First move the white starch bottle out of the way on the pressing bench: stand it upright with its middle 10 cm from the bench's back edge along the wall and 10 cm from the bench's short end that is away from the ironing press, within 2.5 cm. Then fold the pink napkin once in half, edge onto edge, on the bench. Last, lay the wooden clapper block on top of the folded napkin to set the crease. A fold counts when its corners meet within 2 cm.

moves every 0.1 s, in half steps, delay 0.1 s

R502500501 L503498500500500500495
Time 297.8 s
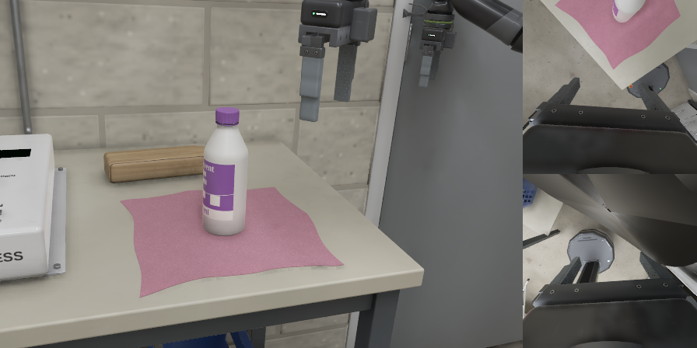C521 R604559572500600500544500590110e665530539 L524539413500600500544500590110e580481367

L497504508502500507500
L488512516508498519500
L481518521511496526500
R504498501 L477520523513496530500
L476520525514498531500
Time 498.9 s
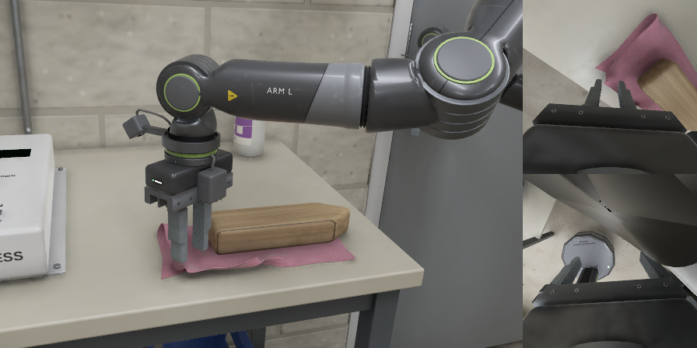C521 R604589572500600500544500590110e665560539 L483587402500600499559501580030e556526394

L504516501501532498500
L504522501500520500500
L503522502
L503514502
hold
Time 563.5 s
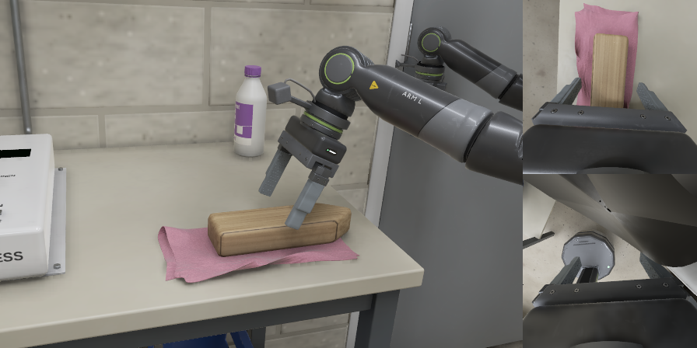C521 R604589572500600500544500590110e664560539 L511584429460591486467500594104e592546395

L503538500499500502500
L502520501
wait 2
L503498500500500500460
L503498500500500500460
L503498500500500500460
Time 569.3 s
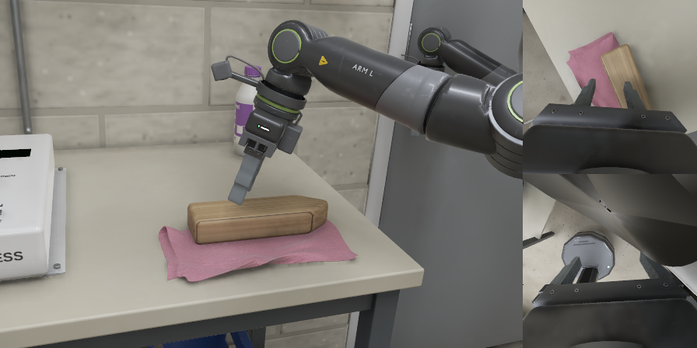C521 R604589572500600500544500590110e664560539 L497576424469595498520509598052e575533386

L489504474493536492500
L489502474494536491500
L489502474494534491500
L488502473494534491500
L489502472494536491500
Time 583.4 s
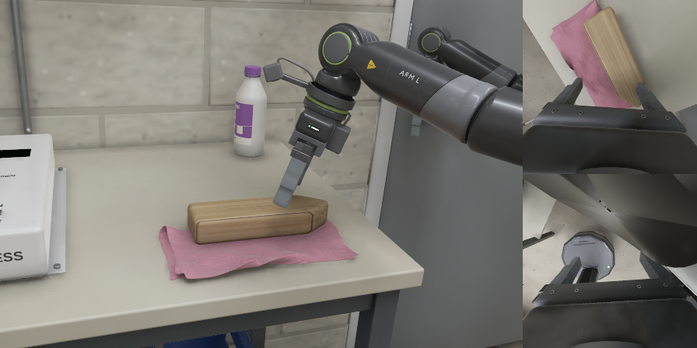C521 R604589572500600500544500590110e664560539 L514576431468595499520508598100e587538385

L478494513506466509500
L477494510504466508500
L477494510504466508500
L479494511506468509500
L482494511504470508500
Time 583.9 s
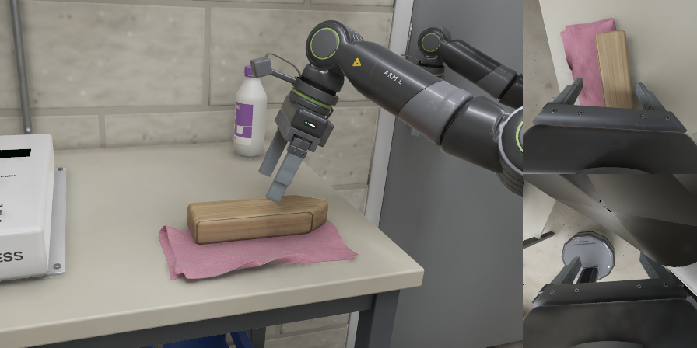C521 R604589572500600500544500590110e664560539 L507575434462592491487504599100e583543395

L484494508504476505500
L494496505502486504500
hold
L503498500
L502498501
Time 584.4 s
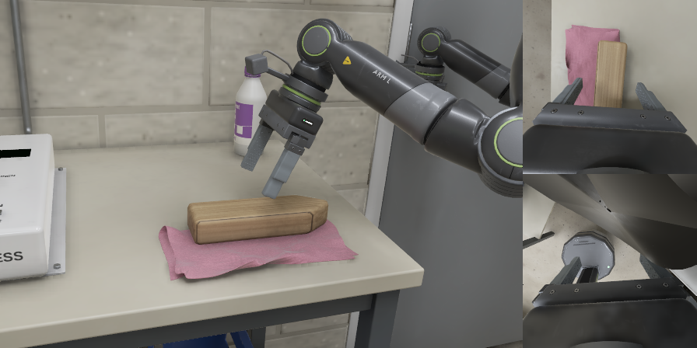C521 R604589572500600500544500590110e664560539 L503574435460591487469500595100e581546401

L502502501
L502520501
L502540501
L502550501
L503554502
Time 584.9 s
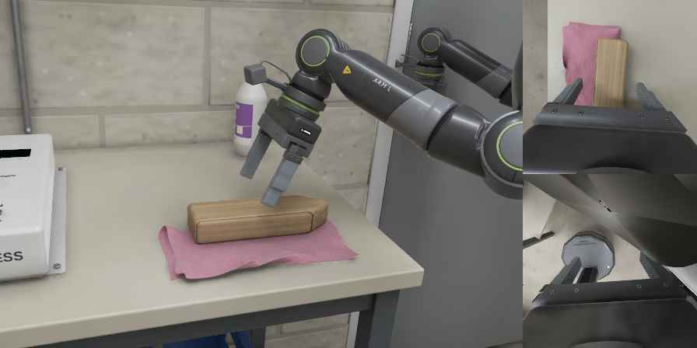C521 R604589572500600500544500590110e664560539 L503579435460591487469500595100e583548402

L502550501
L502538501
L502520501
hold
L503498500
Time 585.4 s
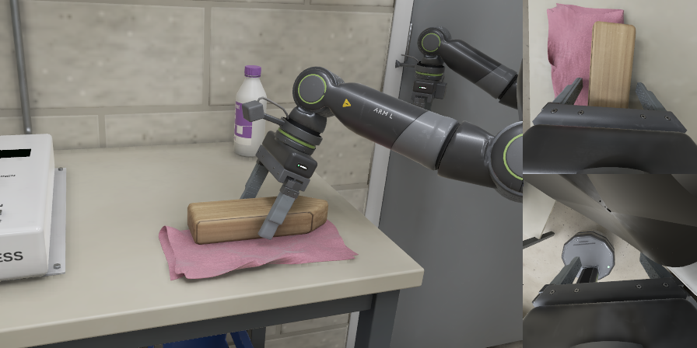C521 R604589572500600500544500590110e664560539 L503591436460591487469500595100e588551407

L503498500500500500460
L503498500500500500460
L503498500500500500460
hold
L502496501500500500460
L502496501499500502460
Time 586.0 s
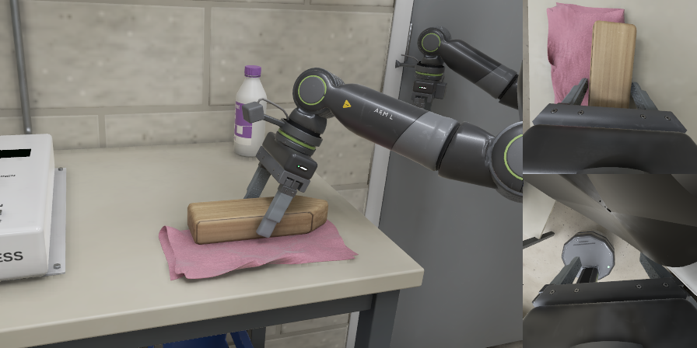C521 R604589572500600500544500590110e664560539 L503591436460591487469500595073e588551406

L502498501499500502490
L502496501500500500490
L502494501502500501490
L502476501
L505458496
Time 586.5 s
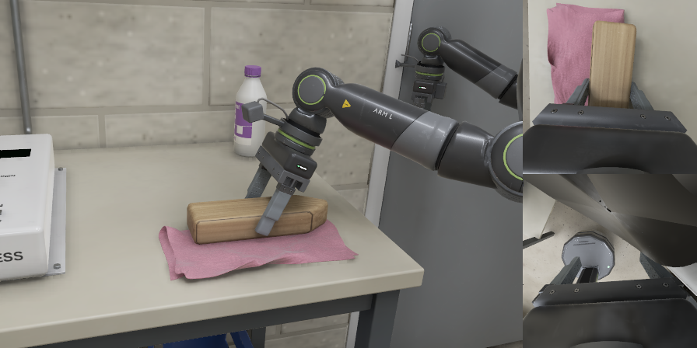C521 R604589572500600500544500590110e664560539 L503591436460591487469500595070e588551407

L518452483500498500500
L532458464500494500500
L545476444499492502500
L552494434499492502500
L541510449500494500500
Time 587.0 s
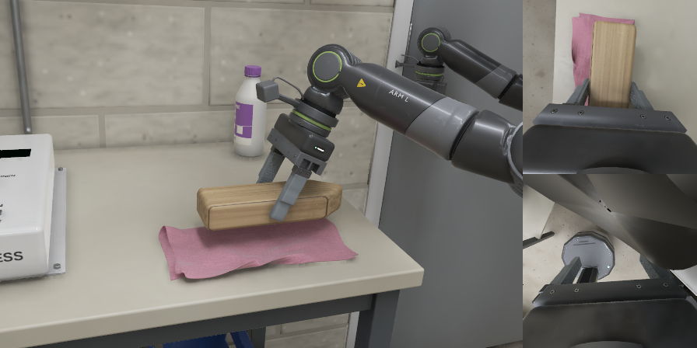C521 R604589572500600500544500590110e664560539 L509582428460591486465500594070e590545394

L525520471
L512522491
L503518502
L502514504
L503510502
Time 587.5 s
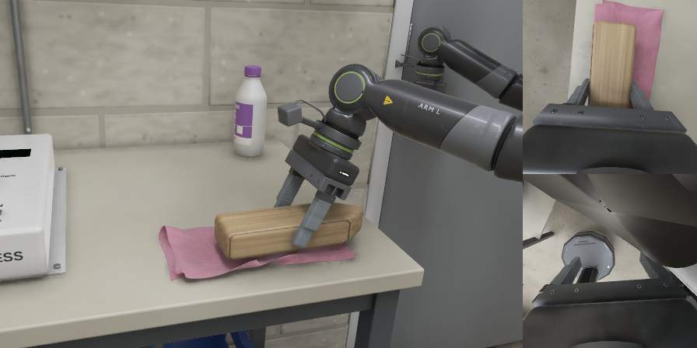C521 R604589572500600500544500590110e664560539 L515587420461591485463500593070e597542388

L503508502
L503506502
hold
L502498501
hold
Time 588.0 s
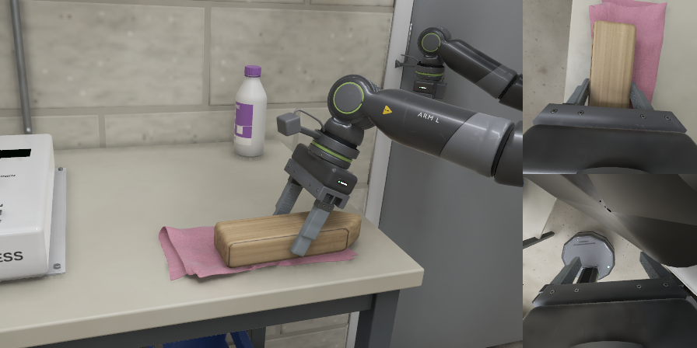C521 R604589572500600500544500590110e664560539 L515590421461591485463500593070e598544390

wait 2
L503498502
L503500502500500500518
hold
L503500500
hold
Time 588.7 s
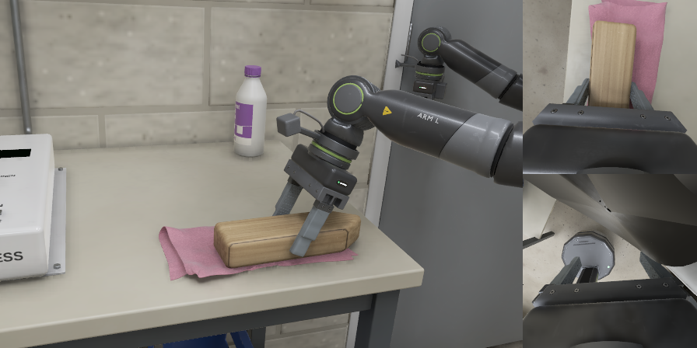C521 R604589572500600500544500590110e664560539 L515591421461591484463500593070e598544391

hold
hold
L502494501
L503474502
L502450501
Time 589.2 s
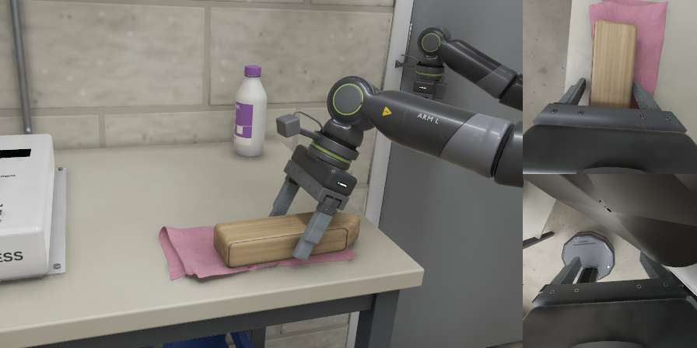C521 R604589572500600500544500590110e664560539 L515591421461591484463500593088e598544390

L501432498500502500500
L500426497498506499460
L494444495498518496460
L487470490495528494460
L487490488493534492460
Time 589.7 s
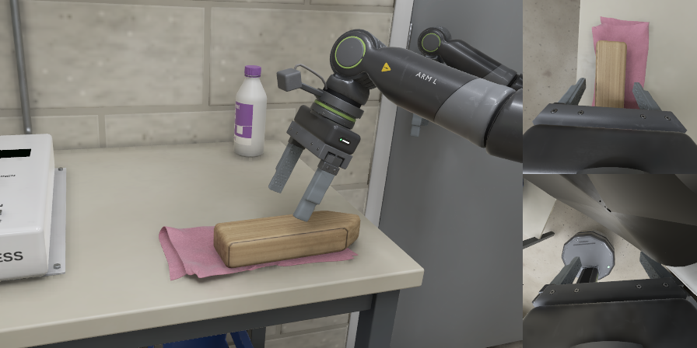C521 R604589572500600500544500590110e664560539 L514575420461591486469501595081e590534381

L487498488496536492460
L487502488496534492461
L487502488496534492500
L487502488496536492500
L488502486493536492500
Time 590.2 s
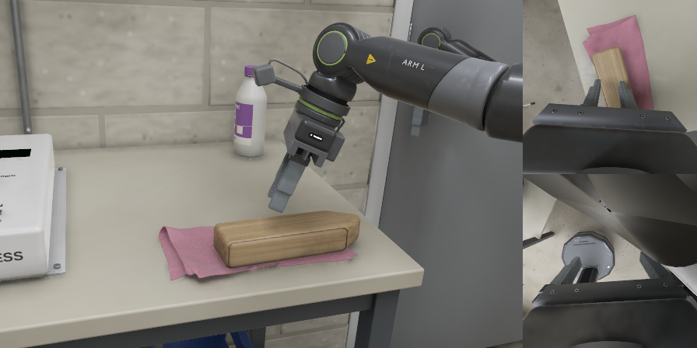C521 R604589572500600500544500590110e664560539 L509574417465594494502507600026e585525374

L488502486493534492500
L488502489495534494500
L488502489495534494500
L487502488496536492500
L487502488496536492500
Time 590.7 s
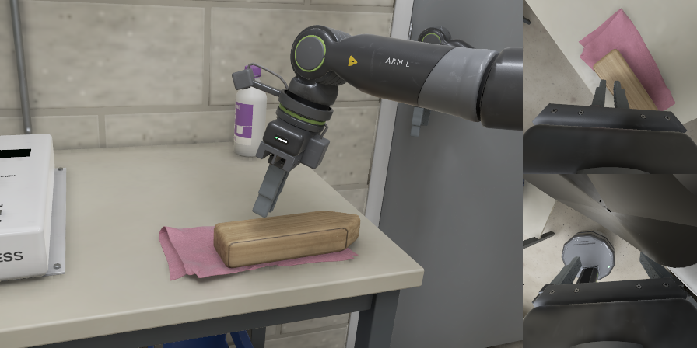C521 R604589572500600500544500590110e664560539 L505576413472596500536511593014e582521372

L488502486493534492500
L488502486493534492500
L488502486496534492500
L491502486496536492500
L488502486493536492500
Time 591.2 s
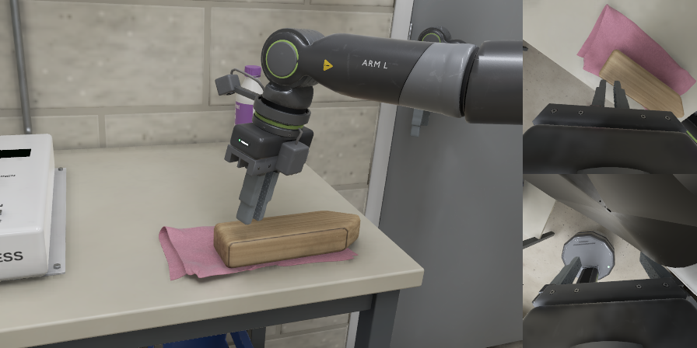C521 R604589572500600500544500590110e664560539 L501577409480598504565510575014e577519373

L488502486493534492500
L488502486495534494500
L489502484495536494500
L489502484493536492500
L488502486493534492500
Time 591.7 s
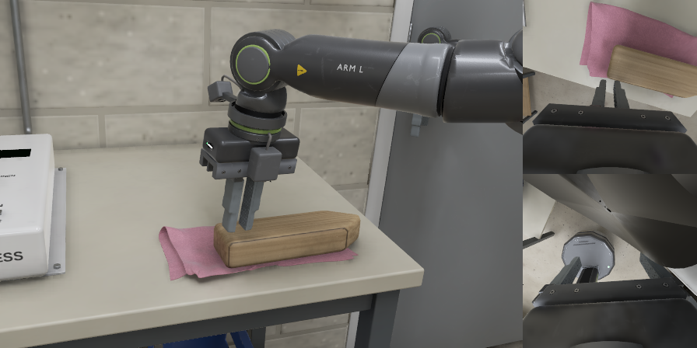C521 R604589572500600500544500590110e664560539 L497578404489599504587508548014e572519376

L488502486495534494500
L489502484495534494500
L489506484494534491500
L491516488495528494500
L495522494497520498500
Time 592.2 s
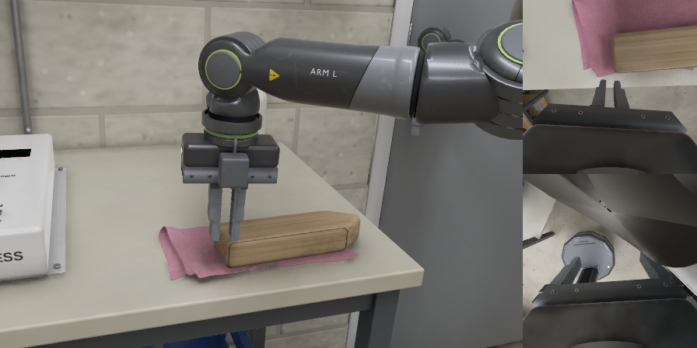C521 R604589572500600500544500590110e665560539 L494580400498600502599502517014e566521381

L498512496498510499500
L501502498
hold
hold
L505514504500502497500
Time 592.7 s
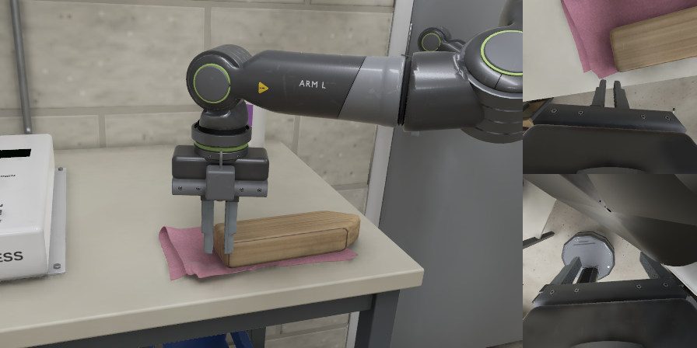C521 R604589572500600500544500590110e665560539 L492583399500600500600500507014e564523383

L507530508499506494500
L507534508499506494500
L505532506501504496500
L506528505500502497500
L505522504
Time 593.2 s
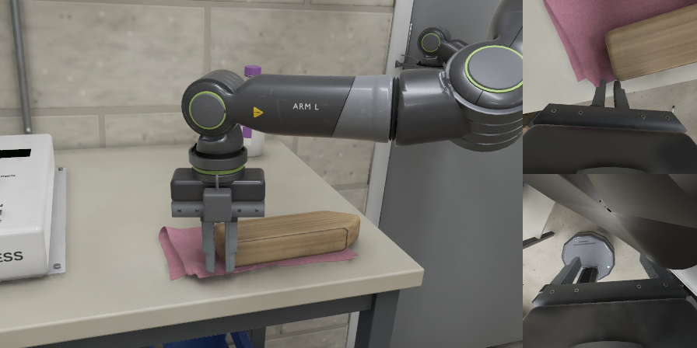C521 R604589572500600500544500590110e665560539 L493592400505600501600495503014e563527388

L503516502500500500500
L502510501
L500504500
L498504499
L495504496
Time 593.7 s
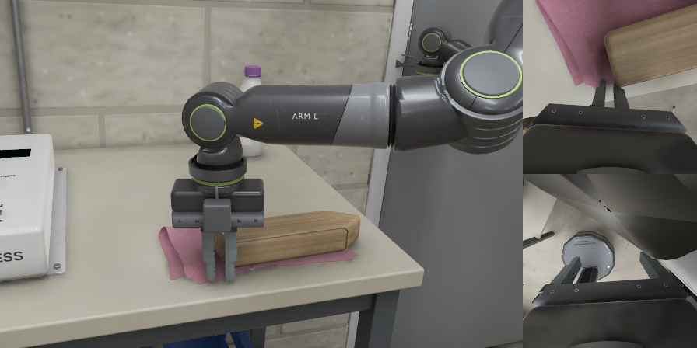C521 R604589572500600500544500590110e665560539 L493594400505600500600495503013e562529391

L495504496
L497504498
L497504498
L495504496
L495504496
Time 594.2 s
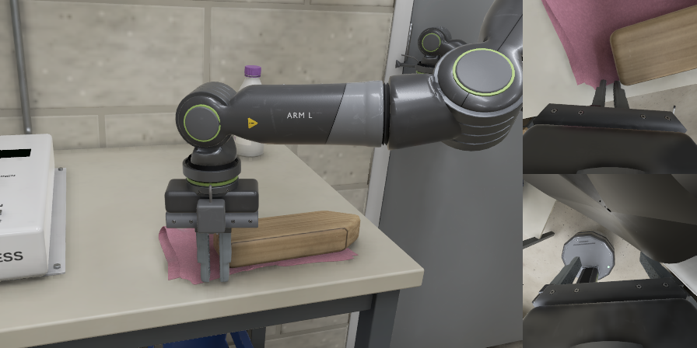C521 R604589572500600500544500590110e664560539 L491594400505600500600495503013e561528392

L498504499
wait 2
L501504498
L498504499
L497504498
L497504498
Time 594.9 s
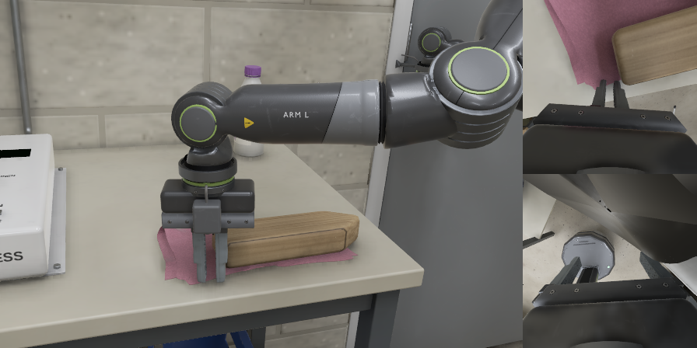C521 R604589572500600500544500590110e664560539 L490594399505600500600495503013e559528393

L497504498
L497504498
L497504498
L497504498
L498504499
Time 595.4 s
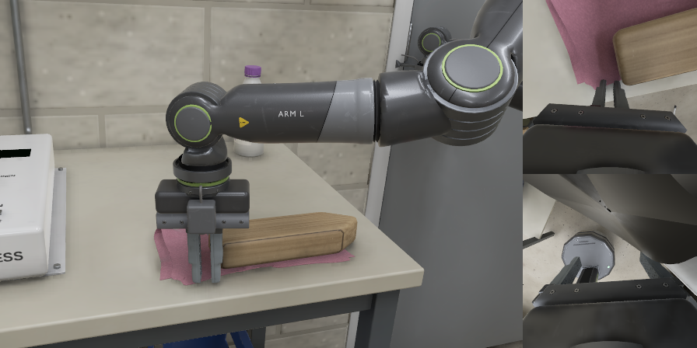C521 R604589572500600500544500590110e664560539 L489594399505600500600495503013e558528394

hold
hold
L503500500
L503496500
L503490500
L503482500
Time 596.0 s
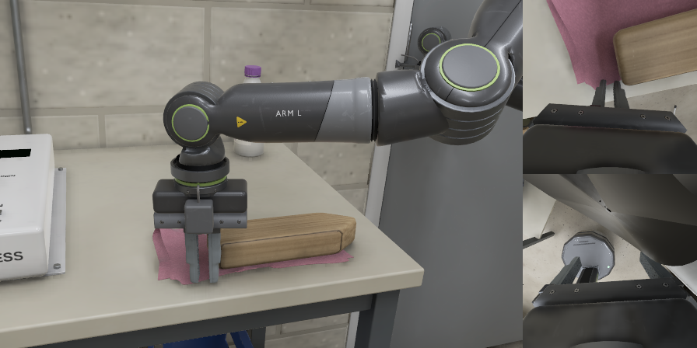C521 R604589572500600500544500590110e664560539 L488594399505600500600495503013e558527394

L501464498500500503500
L502448497499500504500
L504436498500496507500
L504434501501490508540
L511452506504480508540
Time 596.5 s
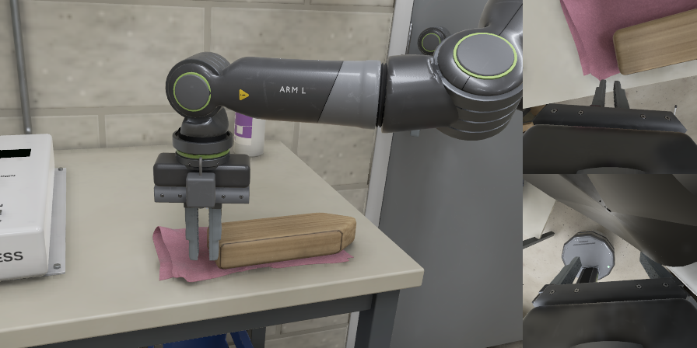C521 R604589572500600500544500590110e665560539 L488584398502600500600498504014e560523387

L516474512506470509540
L518488516507466508540
L517494518507466508540
L518496516505466506540
L518496516505466506540
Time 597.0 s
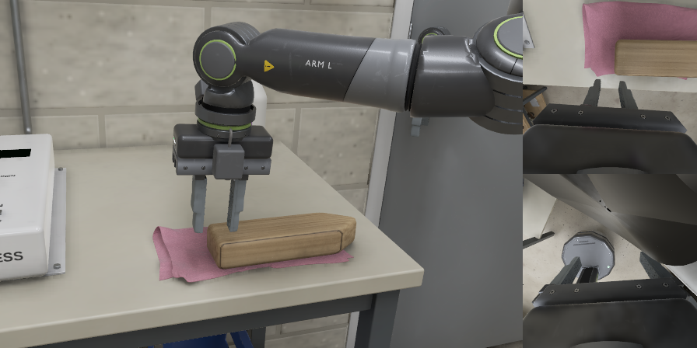C521 R604589572500600500544500590110e665560539 L491577401493600504595505531040e566519379

L518496516506466509540
L518496516506466509531
L518496516505464506500
L518496516505464506500
L516498515507466508500
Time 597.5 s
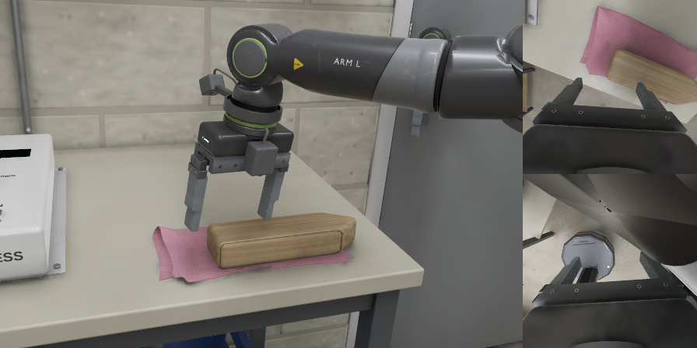C521 R604589572500600500544500590110e665560539 L496576406485599505579509561100e572519375

L518498513507466508500
L519496515504466508500
L518496516504466508500
L518496516507466508500
L519496515507466508500
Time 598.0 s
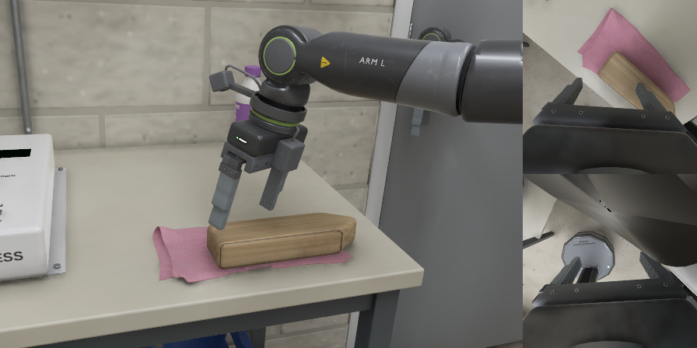C521 R604589572500600500544500590110e664560539 L500576410476597503554511583100e577519373

L518496513504466508500
L518496513504466508500
L519496515505464506500
L519496515507464508500
L518496513506466509500
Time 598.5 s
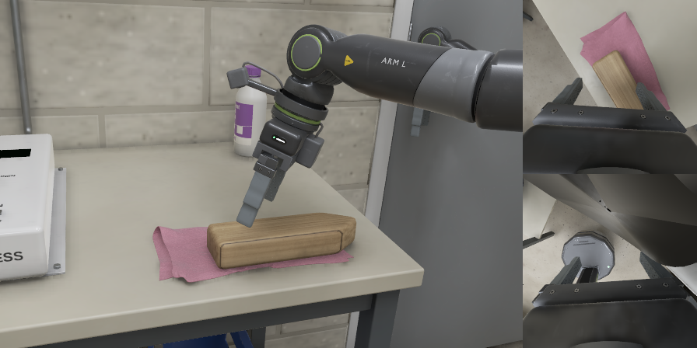C521 R604589572500600500544500590110e664560539 L504575413469595498523509597100e582522373

L518496513504466508500
L519496515505466506500
L519496515505466506500
L518496513504466508500
L518496513506466509500
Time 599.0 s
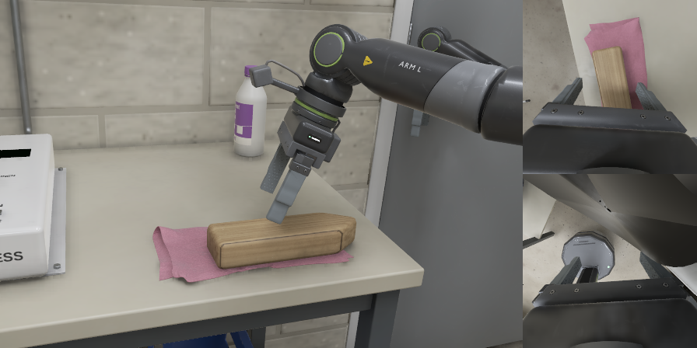C521 R604589572500600500544500590110e664560539 L509575417463593492489505599100e586528376

L519496512504470508500
L516498509504476505500
L510498507502486504500
hold
hold
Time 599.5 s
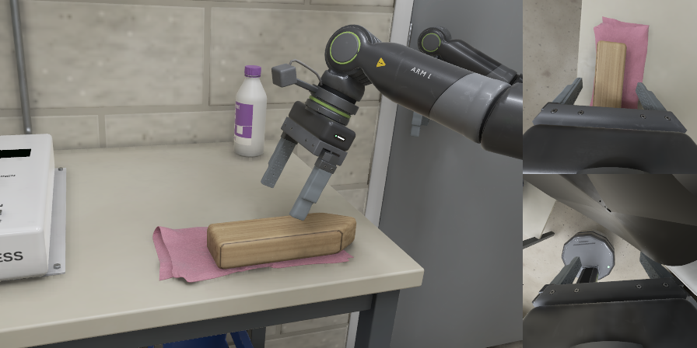C521 R604589572500600500544500590110e664560539 L512574420460591485465500594100e589535381

hold
L503520500
L503542500
L504552501501502498500
L504554501
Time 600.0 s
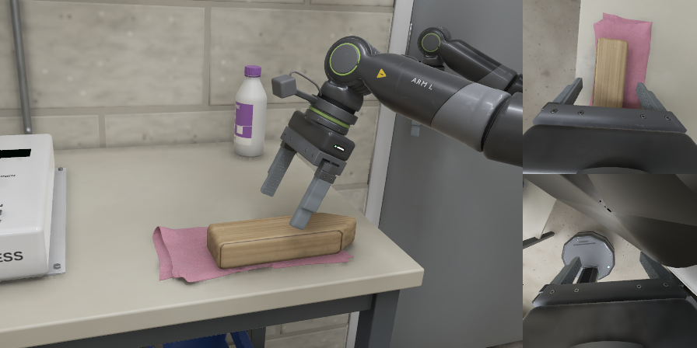C521 R604589572500600500544500590110e664560539 L512579420460591485465500594100e592538384

L504548498498502499500
L503538500
L502520501
L503504502
hold
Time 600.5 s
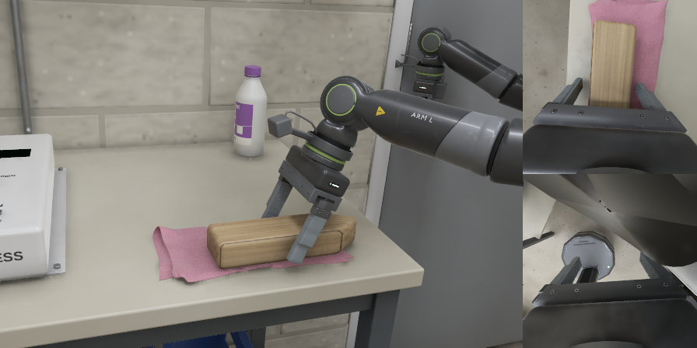C521 R604589572500600500544500590110e664560539 L512591420461591486466501594100e596543389

L503498500500500500460
L503498500500500500460
L502498501499500502460
hold
L502498501502500501460
L503498500502500501460
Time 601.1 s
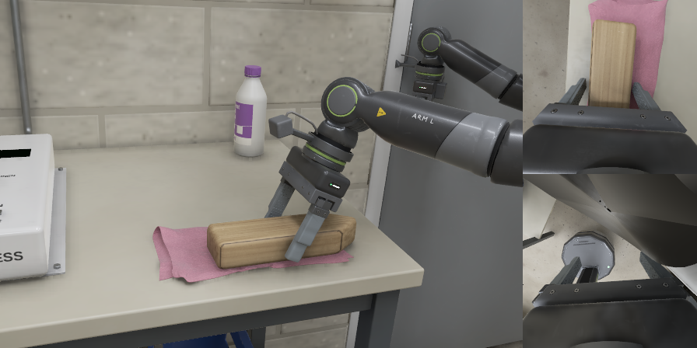C521 R604589572500600500544500590110e664560539 L512591420461591485466501594079e596543390

L503498500500500500490
L502498501500500500490
L502494501500500500490
L503482500
L502468501
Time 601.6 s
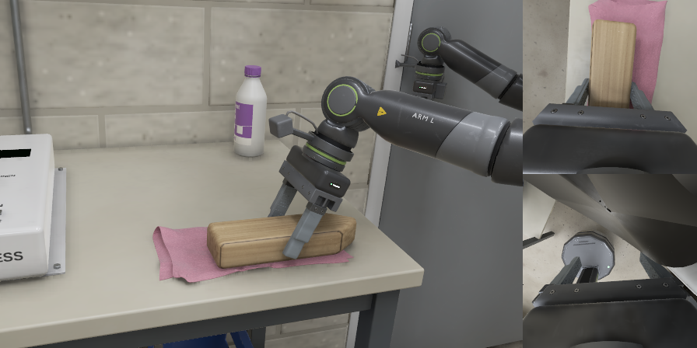C521 R604589572500600500544500590110e664560539 L512590420461591486466500594070e596543389

L499456504
L494456511
L479468531500502500500
L462486554500504500500
L453500562499506502500
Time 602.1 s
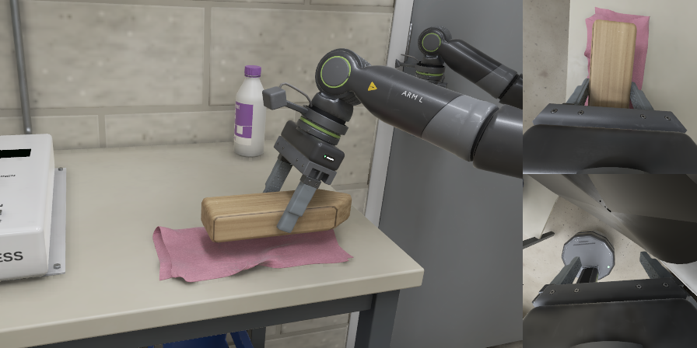C521 R604589572500600500544500590110e664560539 L509582424461591486467500594070e591541388

L456508557
L475514536500502500500
L494520515
L503520502
L506516499
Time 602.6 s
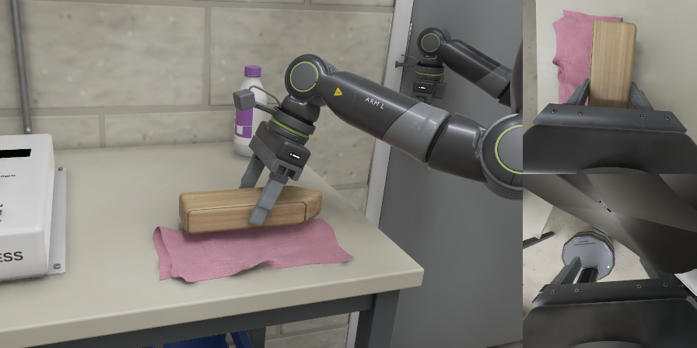C521 R604589572500600500544500590110e664560539 L500587434461591487469500595070e584548404

L504514501
L502514501499500502518
L502506501
hold
hold
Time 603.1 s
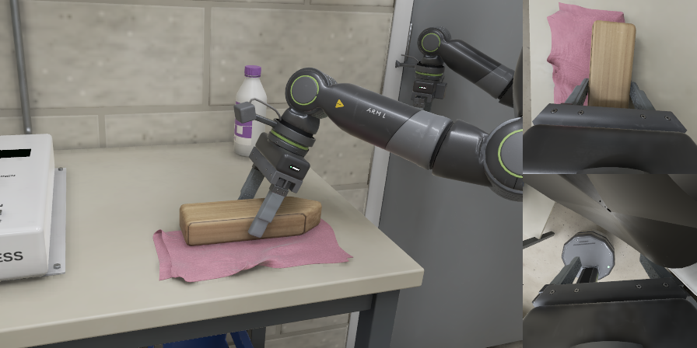C521 R604589572500600500544500590110e664560539 L500591434460591487470501595081e586550406

hold
hold
L502496501
L502478501
L503458500
L503440500
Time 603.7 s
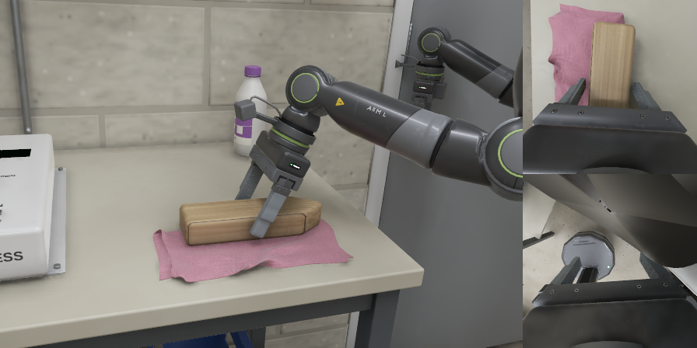C521 R604589572500600500544500590110e664560539 L500589434460591487470501595088e585549405

L502432501
L502440501
L502458501
L502478501
hold
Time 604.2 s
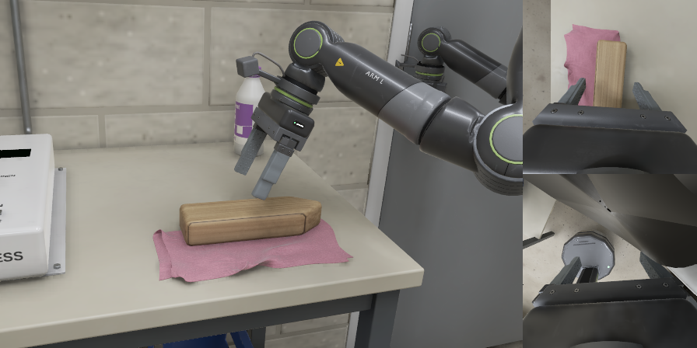C521 R604589572500600500544500590110e664560539 L500574434460591487470501595088e579545400

hold
hold
L497500490500514497476
L492502481498528493500
L491504476494534491500
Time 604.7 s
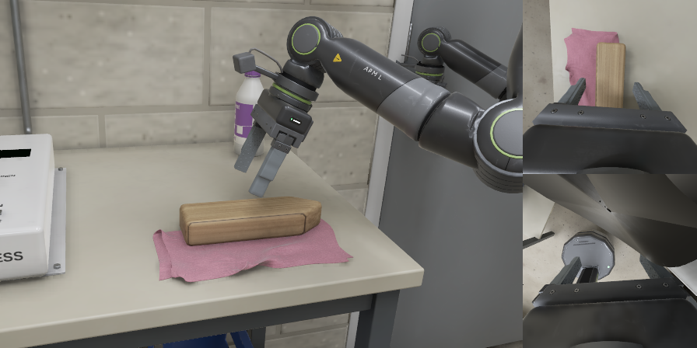C521 R604589572500600500544500590110e664560539 L499574433461591489477502597088e578543398

L489504474494536491500
L488502476495536494500
L488502476495536494500
L491502476494536491500
L489502474494536491500
